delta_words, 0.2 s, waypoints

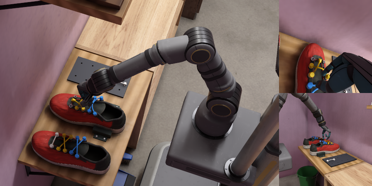R -31 1397 852, 13 98 -16, -60 20 77, 7, tips 13 26 104, 13 53 105, 5 37 62. Base. Camera 1515, 9 84 54, 99 -11 0

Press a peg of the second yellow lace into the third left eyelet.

R left 2 near 13 tipaway 2 tipleft 2 close 1t500500500i500501500m500500501 B500500500
